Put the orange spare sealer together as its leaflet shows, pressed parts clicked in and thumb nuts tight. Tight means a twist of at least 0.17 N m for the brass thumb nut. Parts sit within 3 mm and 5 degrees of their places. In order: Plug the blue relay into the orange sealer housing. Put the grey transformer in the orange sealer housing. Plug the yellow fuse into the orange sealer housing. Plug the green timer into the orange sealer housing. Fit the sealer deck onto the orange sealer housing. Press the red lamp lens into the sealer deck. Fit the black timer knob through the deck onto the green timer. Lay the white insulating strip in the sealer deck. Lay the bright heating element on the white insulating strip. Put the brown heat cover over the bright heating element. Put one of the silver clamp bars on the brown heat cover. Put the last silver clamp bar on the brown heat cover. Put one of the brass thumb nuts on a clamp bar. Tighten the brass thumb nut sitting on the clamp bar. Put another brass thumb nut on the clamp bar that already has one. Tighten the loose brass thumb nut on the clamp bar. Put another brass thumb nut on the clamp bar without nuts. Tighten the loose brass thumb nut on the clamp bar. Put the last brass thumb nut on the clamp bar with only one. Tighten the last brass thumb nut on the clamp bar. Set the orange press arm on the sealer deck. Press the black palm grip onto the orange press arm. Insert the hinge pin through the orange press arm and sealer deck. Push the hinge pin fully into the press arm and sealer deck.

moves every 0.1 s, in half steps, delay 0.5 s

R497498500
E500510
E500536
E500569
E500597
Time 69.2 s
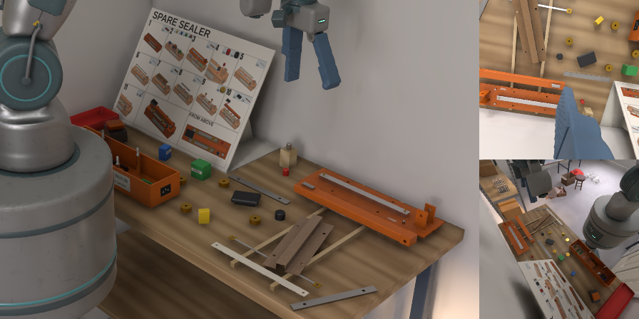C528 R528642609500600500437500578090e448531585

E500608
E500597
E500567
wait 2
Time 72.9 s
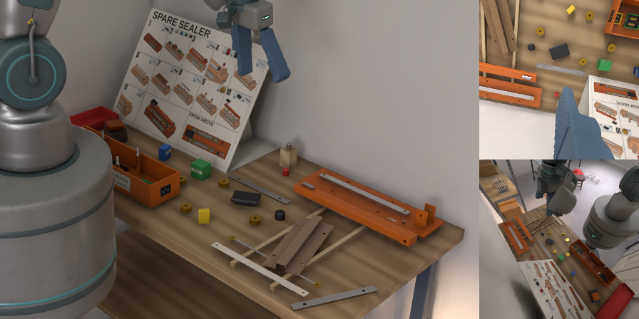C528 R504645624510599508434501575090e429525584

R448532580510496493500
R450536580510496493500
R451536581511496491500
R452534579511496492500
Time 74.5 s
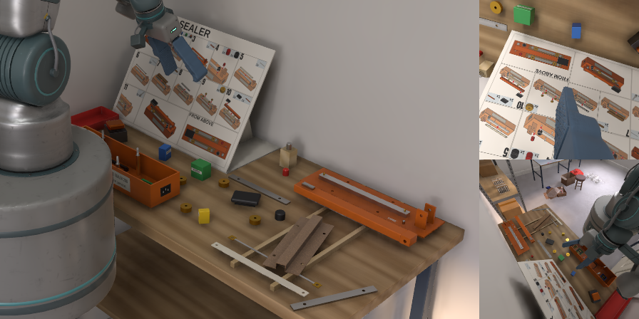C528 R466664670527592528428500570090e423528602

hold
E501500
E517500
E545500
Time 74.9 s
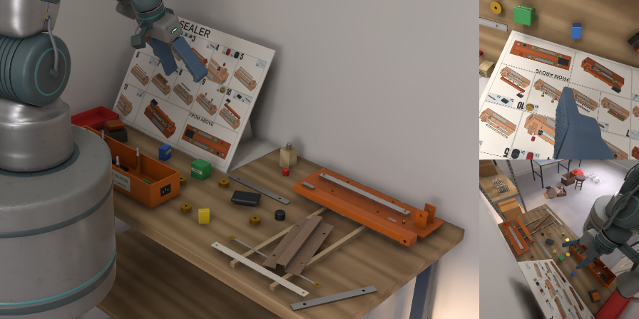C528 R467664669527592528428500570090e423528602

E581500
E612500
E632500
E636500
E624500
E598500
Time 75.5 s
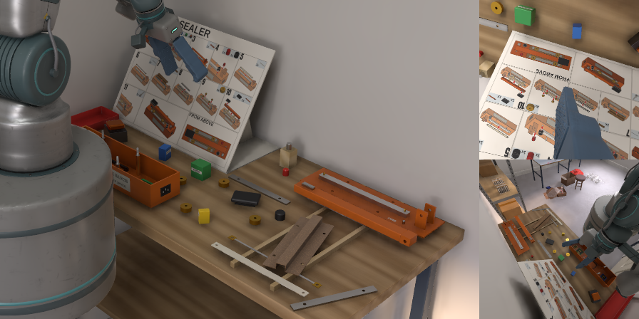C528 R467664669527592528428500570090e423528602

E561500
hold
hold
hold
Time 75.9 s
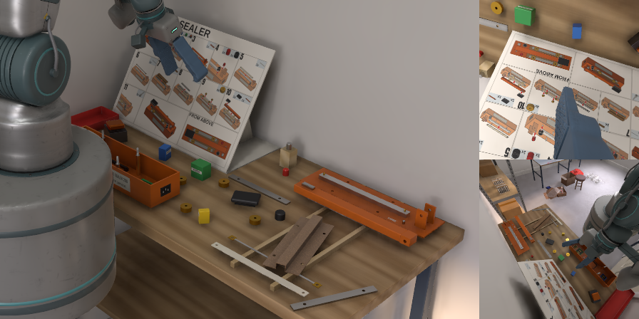C528 R467664669527592528428500570090e423528602

hold
hold
hold
B499499500
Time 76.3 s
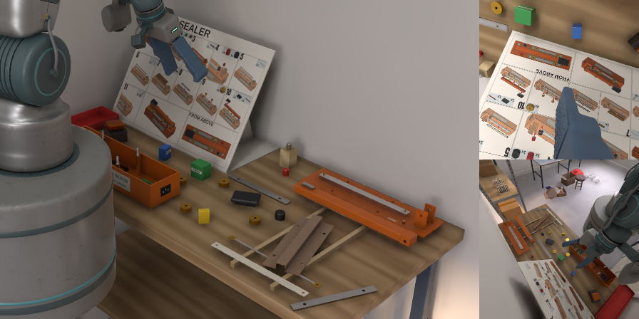C528 R467664669527592528428500570090e423528602

B493495500
B481487500
B468478500
B459471500
B456469500
B459472500
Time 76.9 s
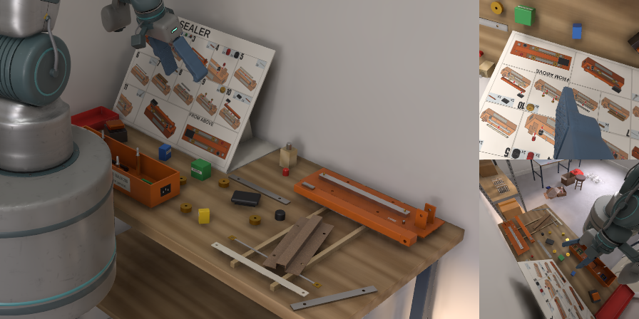C528 R467664669527592528428500570090e423528601

B468478500
B481487500
hold
hold
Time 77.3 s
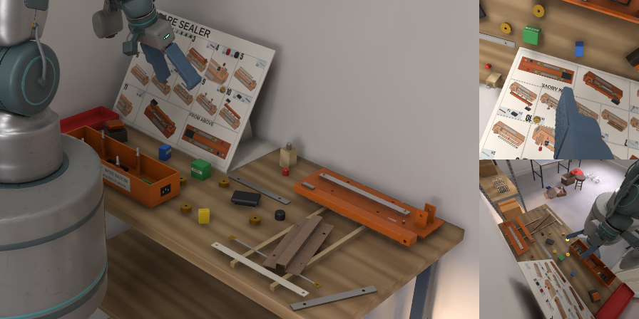C528 R462664653527592528428500570090e417527583

hold
hold
R497496494
hold
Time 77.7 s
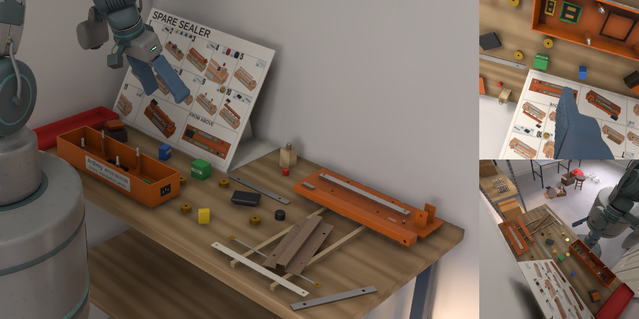C528 R458664640527592528428500570090e415528573

hold
R500514511496496504492
R500530528490492507478
R500550547484486512500
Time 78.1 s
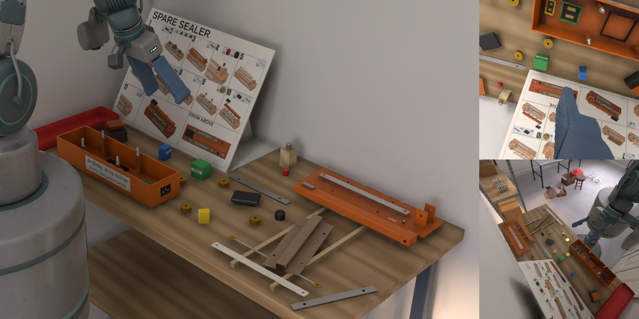C528 R458664640527592528428500570090e415528573

R496562558481482515465
R496568562478482517500
R495566561477482516486
R496566561479482516500
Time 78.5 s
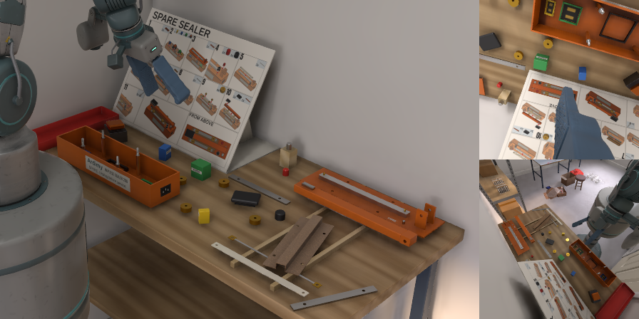C528 R458665641526593527428500569090e415528574

R496564557482482516493
R497552545484484513500
R500534531489488509500
R501514513
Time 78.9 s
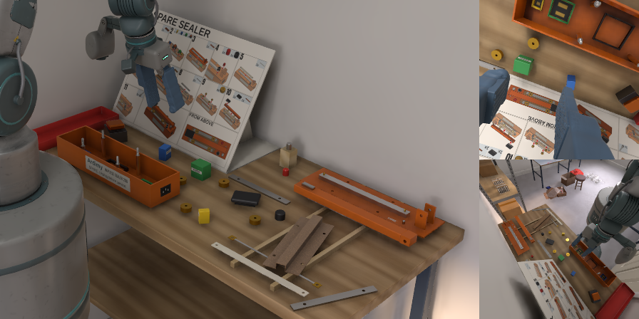C528 R458678653514598516420502561054e424538592

R501502502
hold
R499498498500500500500
hold
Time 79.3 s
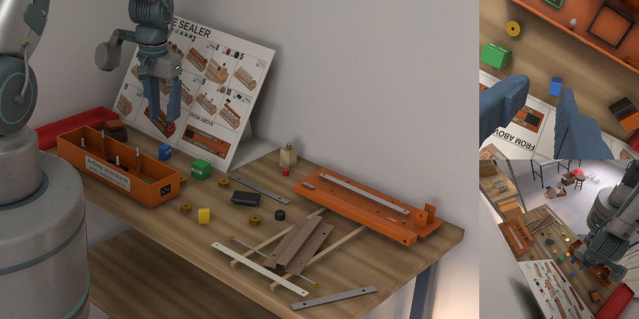C528 R457692665502600501413501549033e431554611

hold
hold
hold
hold
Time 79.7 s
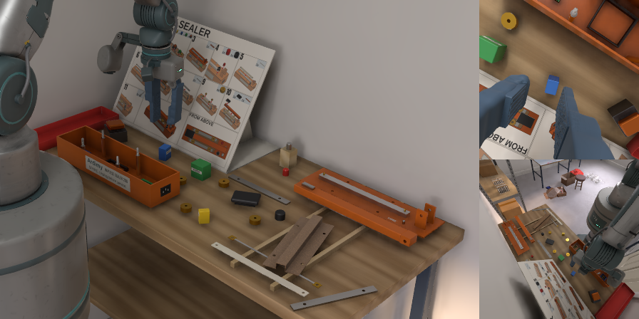C528 R457693667500600500412500548033e431555611

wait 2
R503514501
R504532507500498500503
R507550512501498502503
R506558515503498501503
R505556509502498499503
R502548504502498499495
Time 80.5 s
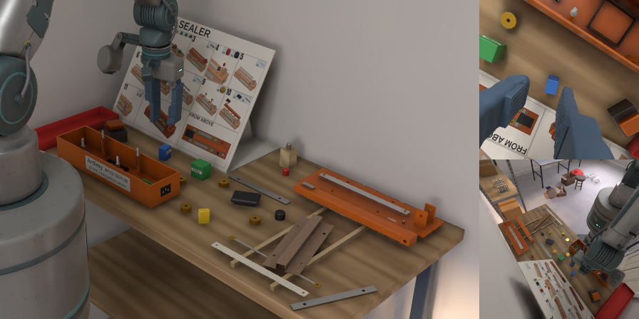C528 R458694667500600500412500548033e431556612

R500540500
R499536498
R499528498
R500522496
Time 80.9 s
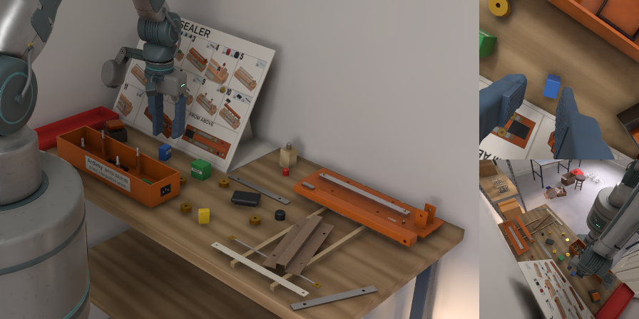C528 R459705670500600500411500547036e434563617

R501508497500500500500
hold
hold
hold
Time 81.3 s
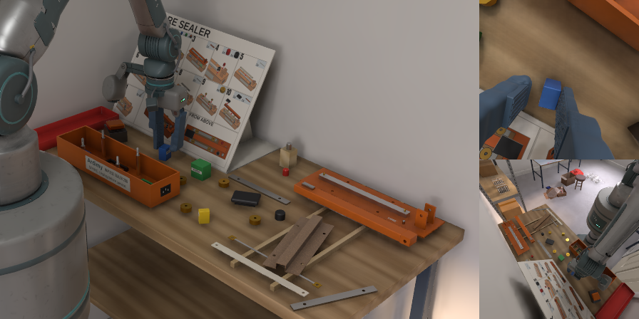C528 R459713670500600500411500546031e436569621

hold
hold
R499496498
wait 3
E492505
E469519
E435540
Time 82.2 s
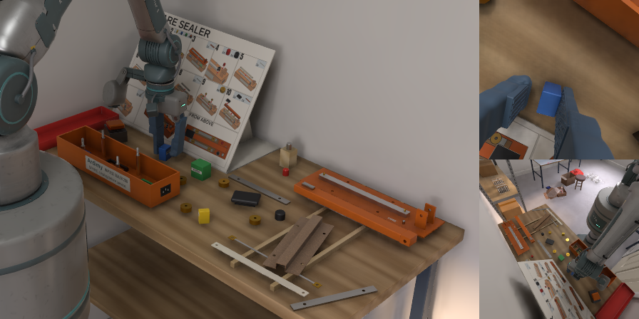C528 R459715670500600500411500546031e436571622

E401561
E378576
E370581
E381575
E409557
E445534
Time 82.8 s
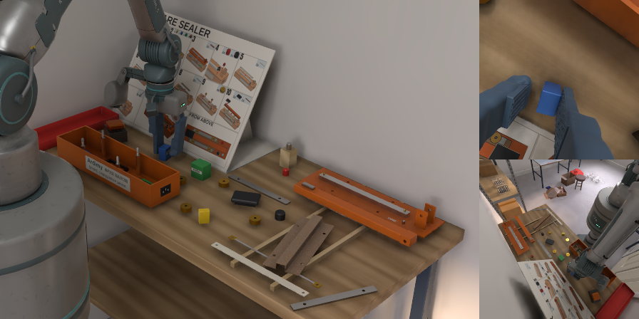C528 R459715670500600500411500546031e436571622

hold
hold
hold
hold
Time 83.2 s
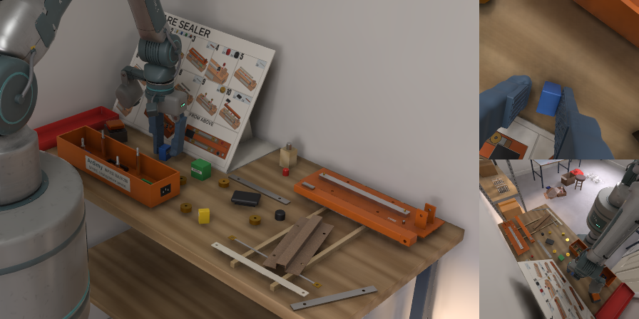C528 R459715670500600500411500546031e436571622

hold
hold
R501496497500500500468
hold
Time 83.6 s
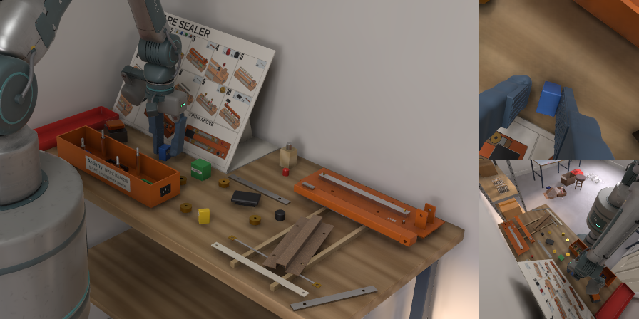C528 R459715670500600500411500546031e436571622

hold
hold
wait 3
R500498496500500500515
R500498496500500500513
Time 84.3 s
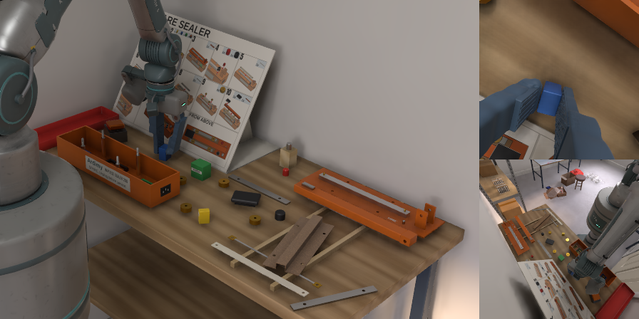C528 R459715670500600500411500546018e436571622

hold
hold
hold
hold
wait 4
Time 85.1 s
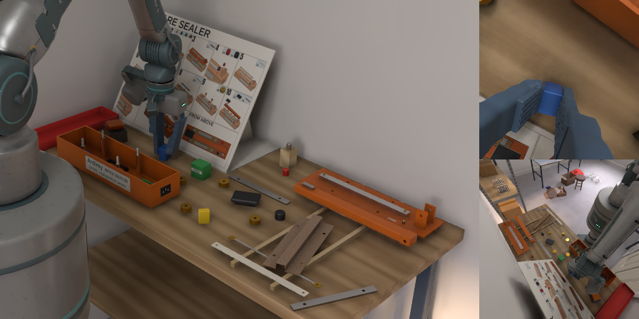C528 R459715670500600500411500546018e436571622

R499492498
R499486498500500500504
R497478499
R499474498500500500504
R499470498502494499500
R500472496500484500500
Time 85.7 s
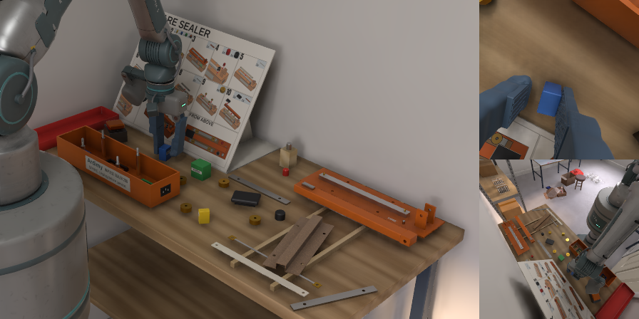C528 R459715670500600500411500546031e436571622

R499478494500474500500
R500486496500468500500
R500492494500466500500
R498494494500466500500
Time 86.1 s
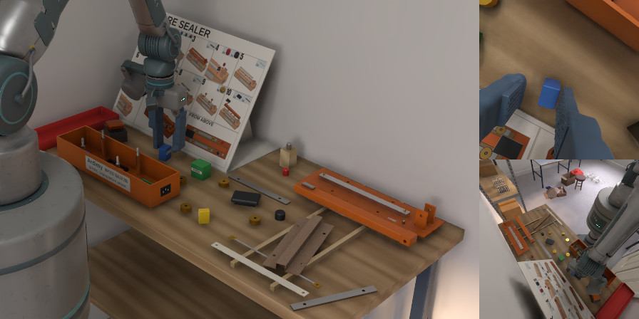C528 R459711670500600500411500546037e436569621

R499494494500464500500
R499494494500464500500
R499494492500464500500
R498494492500466500500
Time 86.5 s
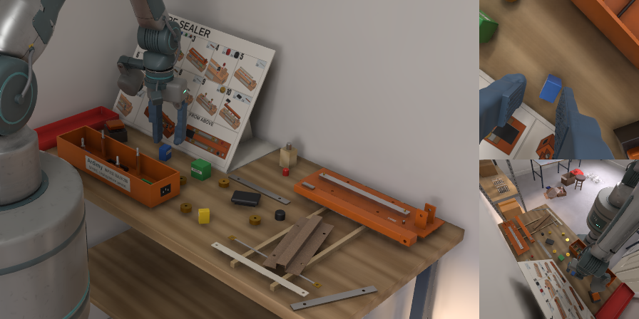C528 R459708670500600500403500525037e435566619

R498496494500466500500
R498496496500464500500
R501496494500464500500
R501496494500466500500
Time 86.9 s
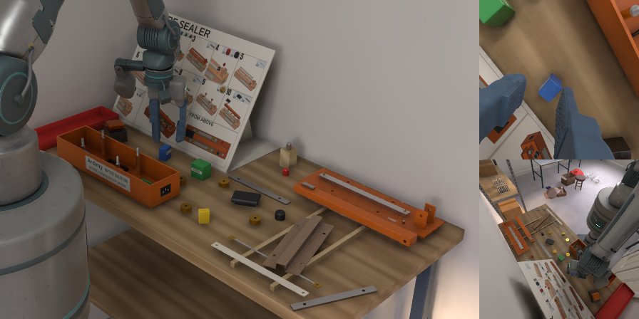C528 R459707669500600500400500499037e435565618

R502498494500466500500
R500498494500464500500
R500498494500464500500
R501498494502466501500
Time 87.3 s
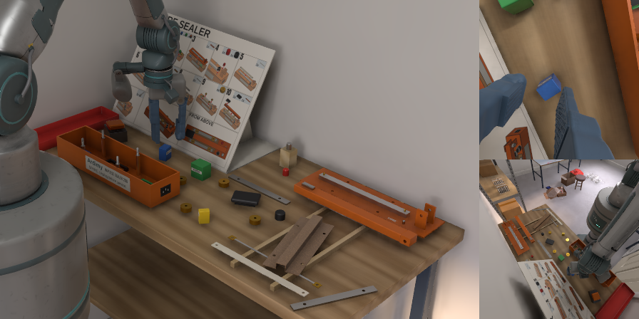C528 R458707668500600500404500474037e435564618

R501500494502466501500
R502502494500464500500
R502502494500464500500
R502500494500466500500
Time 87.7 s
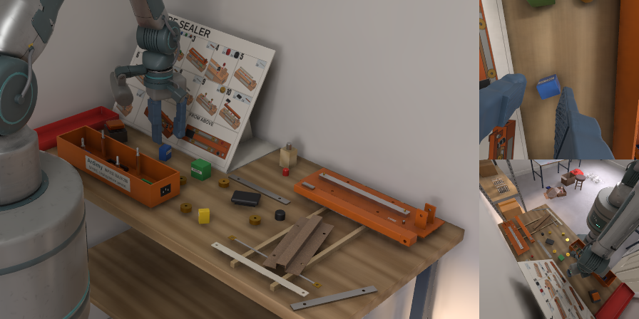C528 R459707667500600500412500453037e435564618

R501500493500466500500
R502504493500466500503
R502510493500468500503
R502514496500474500503
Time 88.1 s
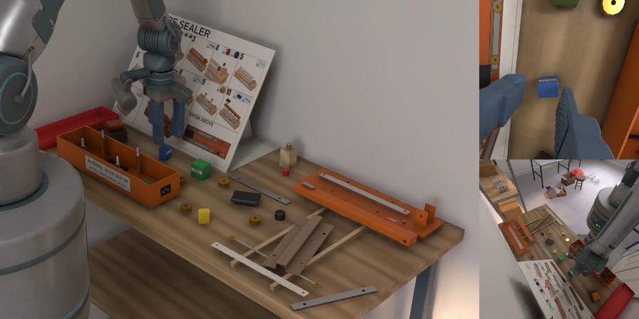C528 R459708667500600500429500430037e435564618

R502522496500484500503
R500526496502494499496
R500522496
R498514496
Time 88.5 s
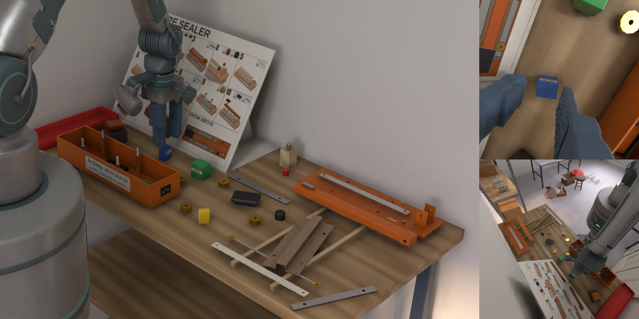C528 R459709666499600500445500416037e436565618

R499506498
hold
hold
hold
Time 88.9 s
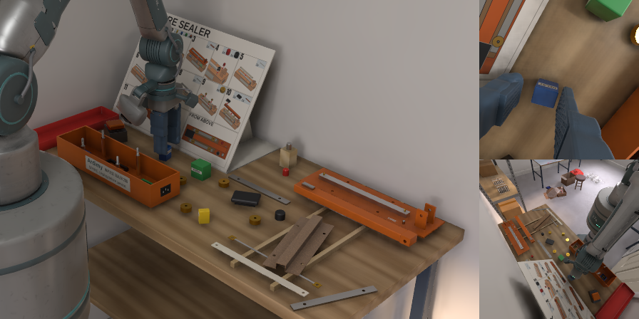C528 R460714666500600501454500411036e437569620

hold
hold
R503498501500500500464
R504498503
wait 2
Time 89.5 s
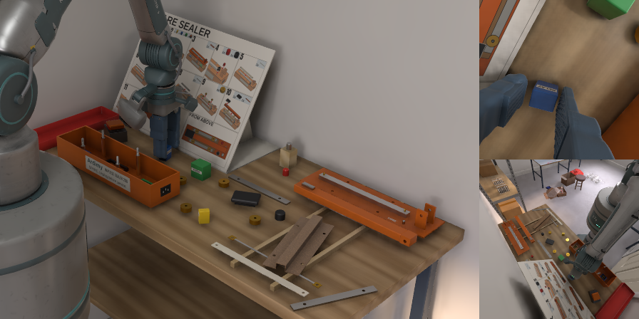C528 R460715666500600501454500411036e437569620

hold
hold
hold
R499482498
R499464498
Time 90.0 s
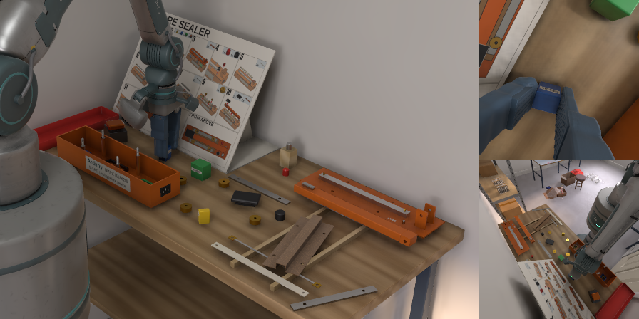C528 R460716666500600500454500411024e438570621

R499444498
R495436496500504500500
R487432496498514501500
R477436499498524501500
R469448502500530500500
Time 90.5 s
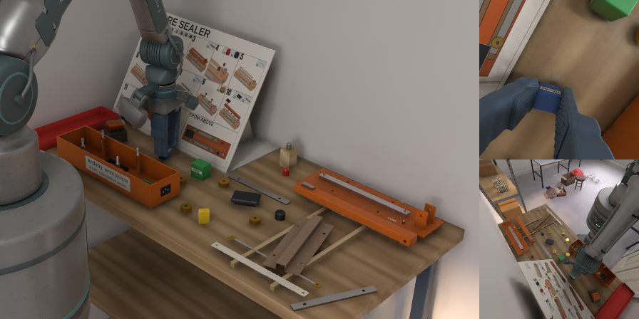C528 R460714666500600501454500411024e437569620

R467462500500534500500
R466470497500534500500
R467470498500534500500
R468474497500534500500
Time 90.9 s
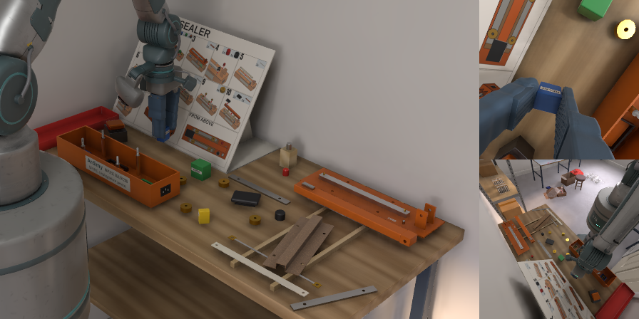C528 R458700666500600500446500416024e433559614

R469478498500534503500
R467484499500534503500
R467488501500534500500
R468492501500534500500
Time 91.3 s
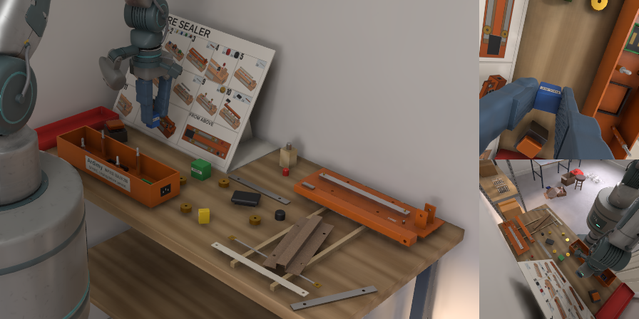C528 R451693667501600500427501431024e427554611

R469496499500534500500
R470498499502534501500
R470498499502532501500
R470498501499532502500
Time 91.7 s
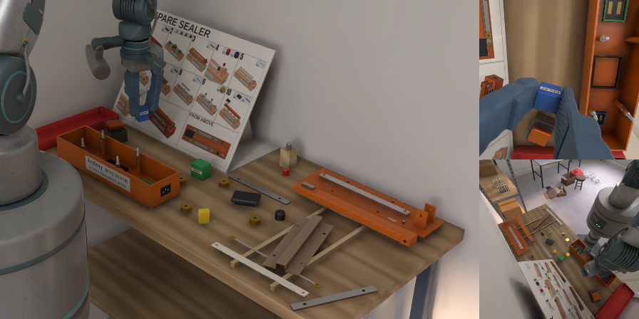C528 R444690667500600500413500451024e423551610

R469498500499534502500
R467498499500534500500
R468498498500534500500
R470498498500534500500
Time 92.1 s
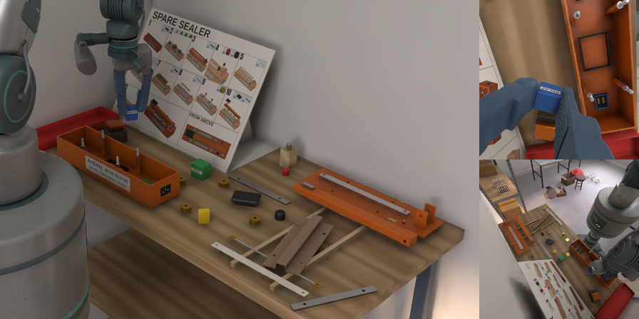C528 R438690667500600501403500474024e420550610

R470498500502534500500
R470498499502534500500
R470498499500534500500
R469498499500534500500
